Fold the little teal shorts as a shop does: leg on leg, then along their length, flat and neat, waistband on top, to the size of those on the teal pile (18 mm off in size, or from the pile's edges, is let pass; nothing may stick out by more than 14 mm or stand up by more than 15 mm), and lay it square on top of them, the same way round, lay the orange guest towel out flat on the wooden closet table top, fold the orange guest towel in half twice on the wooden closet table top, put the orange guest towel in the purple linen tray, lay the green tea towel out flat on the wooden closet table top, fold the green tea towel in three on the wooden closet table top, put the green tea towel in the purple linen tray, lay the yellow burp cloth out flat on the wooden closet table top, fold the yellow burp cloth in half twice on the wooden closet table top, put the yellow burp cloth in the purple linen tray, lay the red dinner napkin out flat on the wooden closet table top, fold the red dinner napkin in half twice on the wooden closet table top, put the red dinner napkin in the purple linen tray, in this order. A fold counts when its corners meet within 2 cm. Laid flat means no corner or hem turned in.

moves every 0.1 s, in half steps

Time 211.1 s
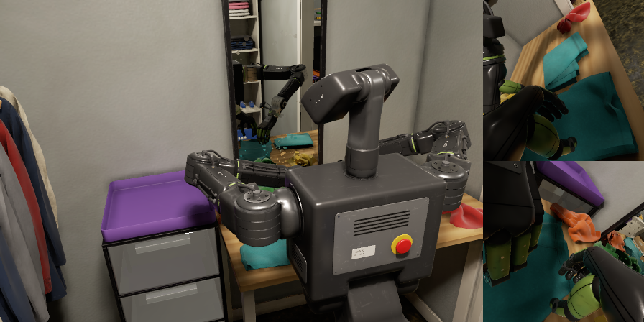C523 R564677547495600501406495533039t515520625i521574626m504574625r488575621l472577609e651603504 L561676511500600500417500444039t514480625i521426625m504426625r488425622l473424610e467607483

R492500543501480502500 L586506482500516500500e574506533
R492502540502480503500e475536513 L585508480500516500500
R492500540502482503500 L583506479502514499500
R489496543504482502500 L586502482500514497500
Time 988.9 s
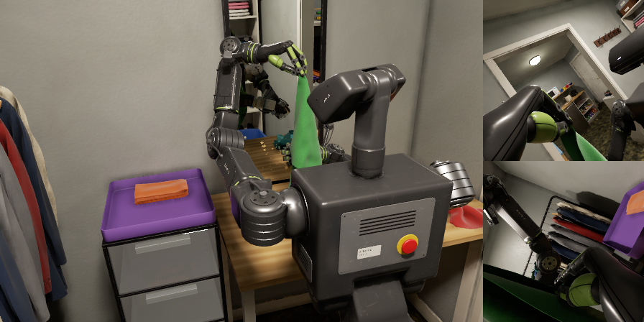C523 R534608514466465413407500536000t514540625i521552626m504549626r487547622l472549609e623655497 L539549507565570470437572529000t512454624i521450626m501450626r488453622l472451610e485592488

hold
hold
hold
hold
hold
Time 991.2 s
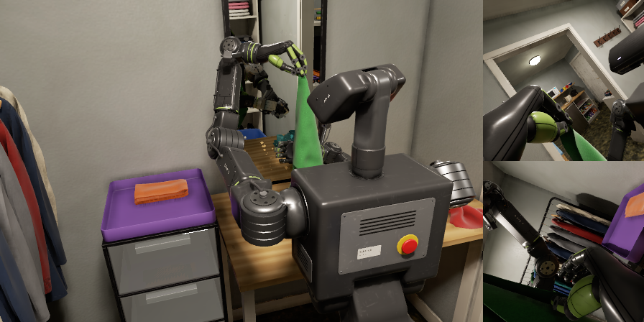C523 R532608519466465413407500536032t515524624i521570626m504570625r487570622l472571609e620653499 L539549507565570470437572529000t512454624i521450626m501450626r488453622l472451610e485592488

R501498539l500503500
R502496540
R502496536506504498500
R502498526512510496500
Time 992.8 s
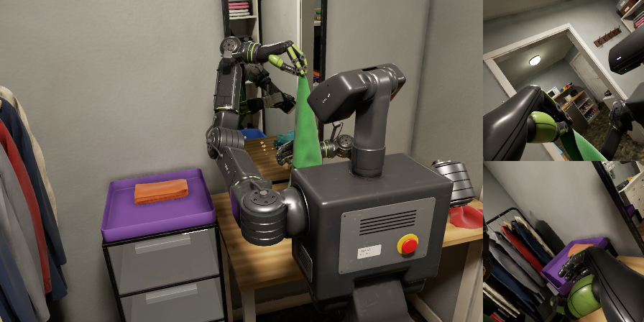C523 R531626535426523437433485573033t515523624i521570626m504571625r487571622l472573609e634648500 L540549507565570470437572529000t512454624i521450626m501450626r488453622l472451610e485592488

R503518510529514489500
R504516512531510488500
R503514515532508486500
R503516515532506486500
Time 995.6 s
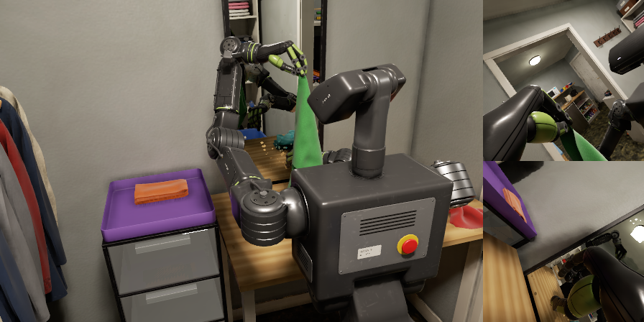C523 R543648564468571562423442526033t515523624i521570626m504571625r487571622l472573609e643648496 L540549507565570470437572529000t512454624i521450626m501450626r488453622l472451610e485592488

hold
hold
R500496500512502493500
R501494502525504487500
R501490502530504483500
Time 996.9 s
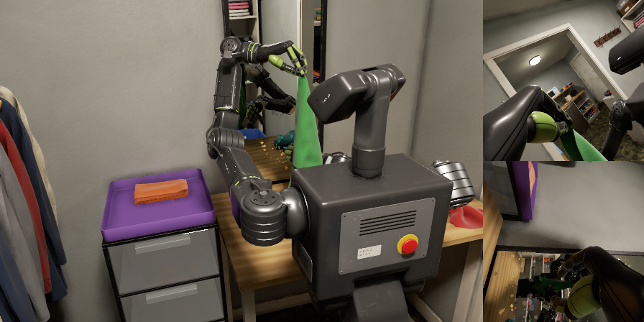C523 R544640568490534593408461505033t515523624i521570626m504571625r487571622l472573609e639651495 L540549507565570470437572529000t512454624i521450626m501450626r488453622l472451610e485592488

R503474500530502483500
R504472502530504483500
R504474502530504483500
R501472502531502482500
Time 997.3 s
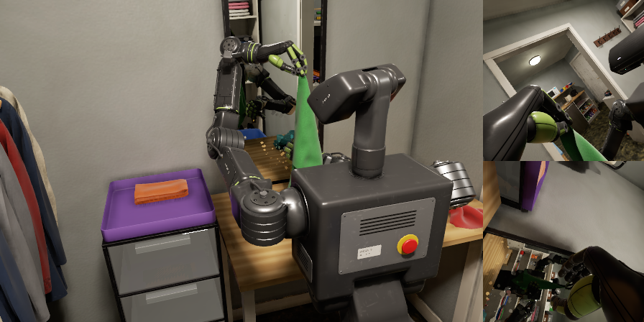C523 R545633569495514599404472499033t515523624i521570626m504571625r487571622l472573609e639651495 L540549507565570470437572529000t512454624i521450626m501450626r488453622l472451610e485592488

R501474502531502482500
R502472503530504483500e502490506
R503472500530504483500e502490506
R503472500530504483500e501494504
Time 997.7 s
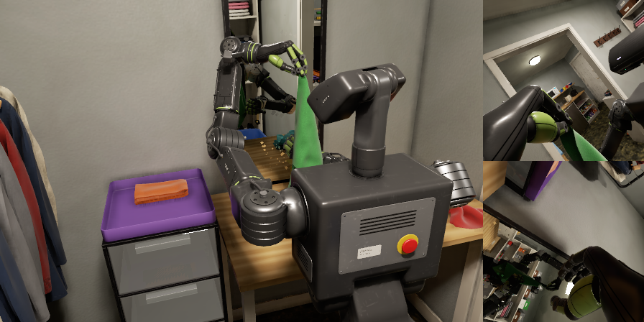C523 R546627570498491600401486497033t515523624i521570626m504571625r487571622l472573609e640650496 L540549507565570470437572529000t512454624i521450626m501450626r488453622l472451610e485592488

R501474502529502482500e498498501
R501474502529502482500e498500501
R501476502530504483500e498500501
R501480502531504482500e497502500
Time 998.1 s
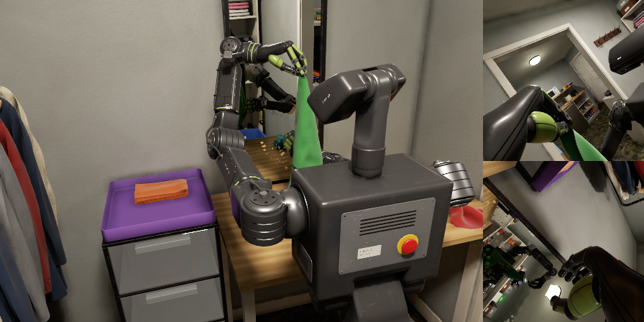C523 R546621570498470596400499497033t515523624i521570626m504571625r487571622l472573609e640650496 L540549507565570470437572529000t512454624i521450626m501450626r488453622l472451610e485592488

R501478502531502482500
R503482500531502485500
R502482499531504488500
R498482494532504489500
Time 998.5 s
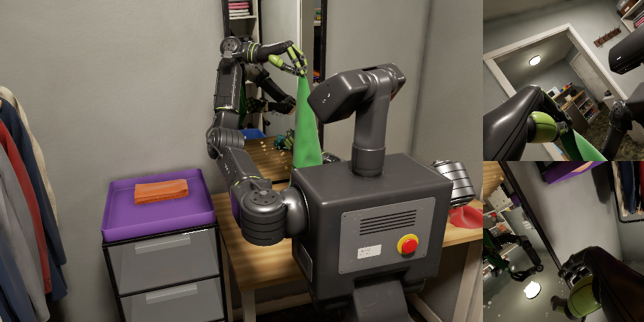C523 R546617571495450586401511501033t515523624i521570626m504571625r487571622l472573609e639652495 L540549507565570470437572529000t512454624i521450626m501450626r488453622l472451610e485592488

R495480489535504490500
R491480481535504490500
R489480478533502491500e470534480
R487480475533502491500e475524486
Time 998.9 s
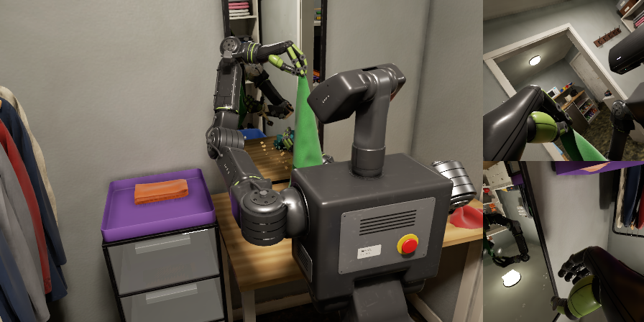C523 R545612567492430571402518507033t515523624i521570626m504571625r487571622l472573609e633659490 L539549507565570470437572529000t512454624i521450626m501450626r488453622l472451610e485592488

R486480471533504491500e489506498
R484478465535504490500e504486512
R483476460535504490500e511476519
R482478459535504490500e510474520
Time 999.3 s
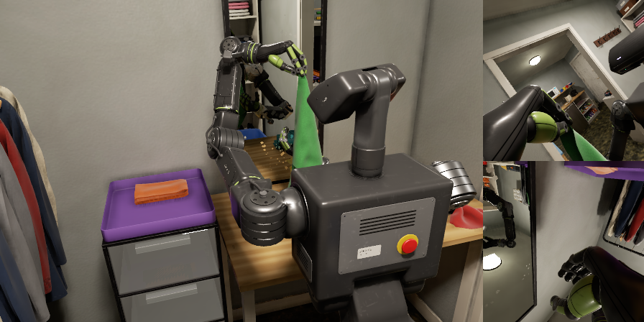C523 R541608560488416553404522515033t515523624i521570626m504571625r487571622l472573609e633659491 L539549507565570470437572529000t512454624i521450626m501450626r488453622l472451610e485592488

R481480457536502491500e507476520
R481480457536502491500e506478518
R481482457533502491500e503480518
R483484456533504491500
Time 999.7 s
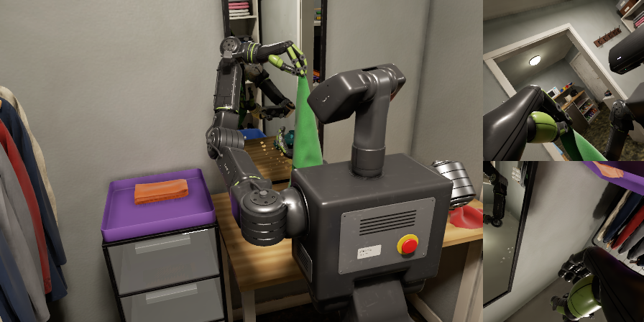C523 R537604550483406530405524522033t515523624i521570626m504571625r487571622l472573609e634654495 L539549507565570470437572529000t512454624i521450626m501450626r488453622l472451610e485592488

R484484457533504491500
R485484459535502490500
R488488459535502490500
R490490463533504491500
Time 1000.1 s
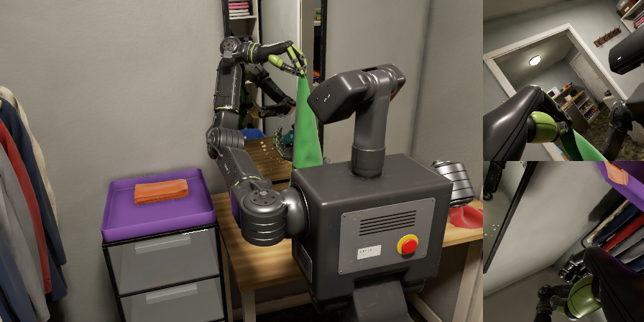C523 R533601541477403506408524530033t515523624i521570626m504571625r487571622l472573609e635650498 L539549507565570470437572529000t512454624i521450626m501450626r488453622l472451610e485592488

R491492464534504492500
R495494466535500494500
R499500468534498495500
R500508473533496498500
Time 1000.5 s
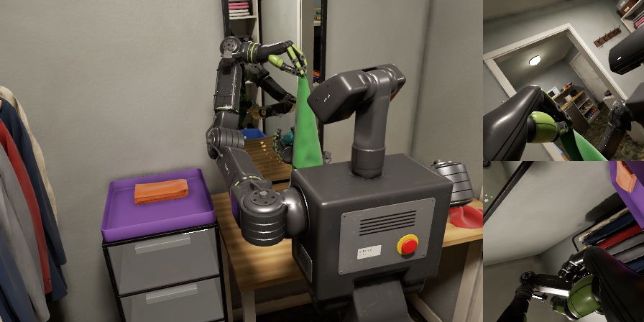C523 R532601533472405483409520537033t515523624i521570626m504571625r487571622l472573609e636646500 L539549507565570470437572529000t512454624i521450626m501450626r488453622l472451610e485592488

R501518474534494502500
R501526474535492504500
R501534474534490502500e481476519
R501540474534490502500e478470521
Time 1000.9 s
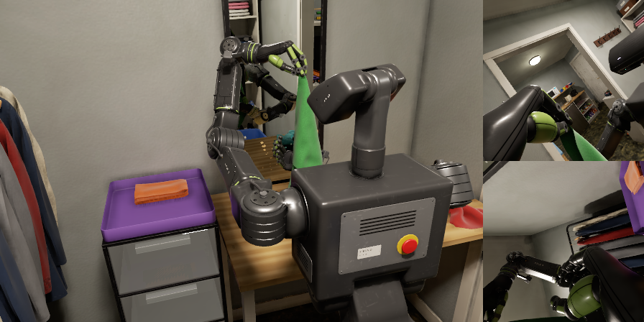C523 R533607527476412458407509535032t515523624i521570626m504571625r487571622l472573609e634641503 L540549507565570470437572529000t512454624i521450626m501450626r488453622l472451610e485592488

R502542476532492504500e477474519
R503534480527494503500e479480515
R504524485521496502500e484482512
R502512489e489488508
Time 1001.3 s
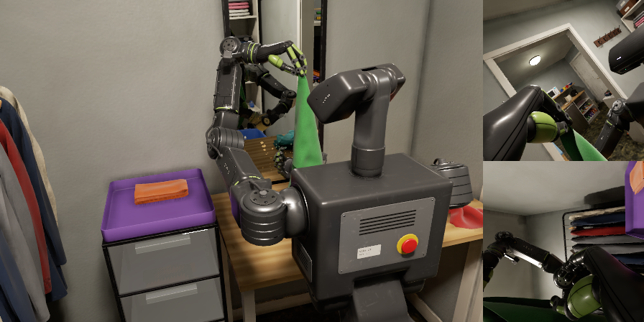C523 R533615522480422440405501532032t515523624i521570626m504571625r487571622l472573609e630636507 L539549507565570470437572529000t512454624i521450626m501450626r488453622l472451610e485592488

R501502494
hold
hold
R498494494
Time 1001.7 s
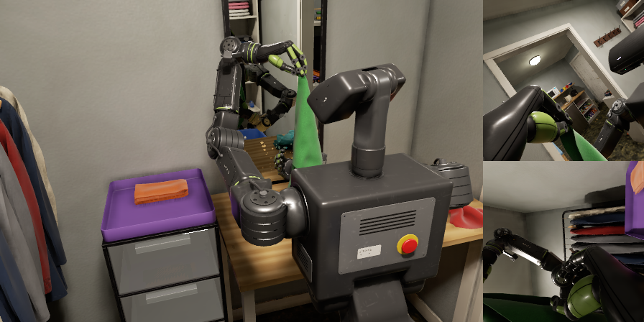C523 R534616522480423439405500531032t515523624i521570626m504571625r487571622l472573609e630636507 L539549507565570470437572529000t512454624i521450626m501450626r488453622l472451610e485592488

R499488488e501490504
R499482481e505484506
R499478478e506484505
R499480478e505488504
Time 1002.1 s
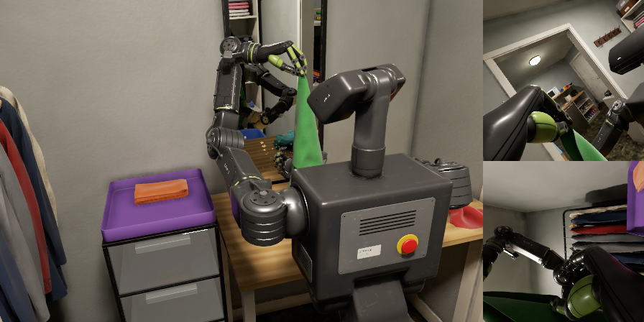C523 R533613519480423440405500531032t515523624i521570626m504571625r487571622l472573609e632633508 L539549507565570470437572529000t512454624i521450626m501450626r488453622l472451610e485592488

R499482481e504492502
R499484481e504496499
R500484483e504498499
R499486486
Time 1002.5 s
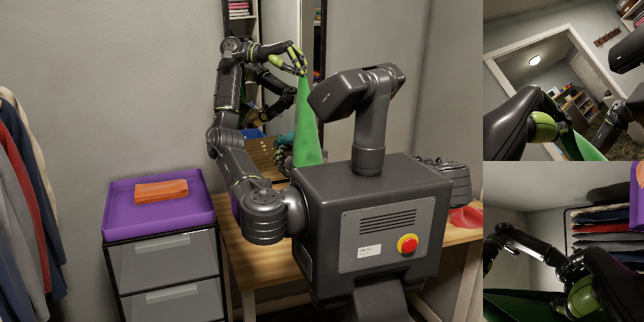C523 R533609515480423440405500531032t515523624i521570626m504571625r487571622l472573609e634632508 L539549507565570470437572529000t512454624i521450626m501450626r488453622l472451610e484592488

R499490488t500502500i500499500r500496500l500496500
R500492490t500506499i500497499m500498499r500494500l500494500
R501496492t500505500i500495500m500495500r500495500l500496500
R502498493t500504500i500495500l500497500
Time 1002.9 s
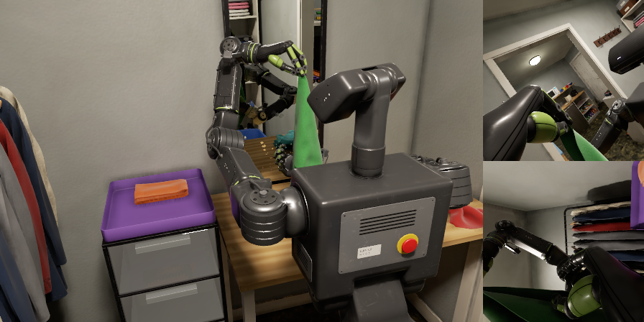C523 R533608514480423440405500531026t515527624i521567625m504569625r487566622l472568609e634632508 L539549507565570470437572529000t512454624i521450626m501450626r488453622l472451610e484592488

R504500495t500503500m500496500r500495500l500495500
R505500494t500504500i500495500m500495500
R505498494t500504500i500495500m500495500r500494500l500494500
R504498495t500504500i500495500m500495500r500495500l500495500
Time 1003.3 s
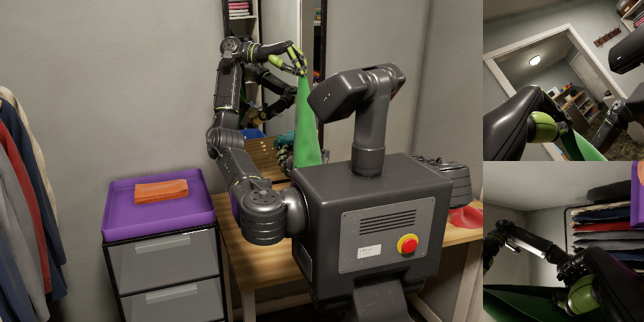C523 R534608513480423440405500531016t515531624i521562625m504562625r487561622l472563609e635632507 L539549507565570470437572529000t512454624i521450626m501450626r488453622l472451610e484592488

R505498496t500504500i500495500m500495500
Rt500504500i500496500m500495500
Rt500502500i500499500m500499500r500498500l500498500
Rt500504499i500497499m500499499r500495500l500495500
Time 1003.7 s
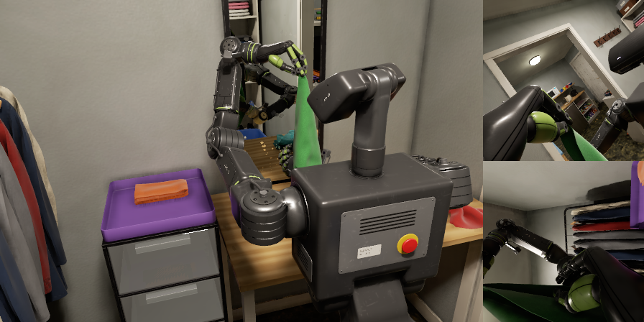C523 R534608513480423440405500531006t516536624i521557625m504557625r487557622l472559609e636632507 L540549507565570470437572529000t512454624i521450626m501450626r488453622l472451610e485592488

Rt499504500i500495500m500495500r500495500l500495500
Rm500495500r500494500l500494500
Rt500503500i500495500m500496500r500494500l501494500
Rt500505500i500494499m500495500
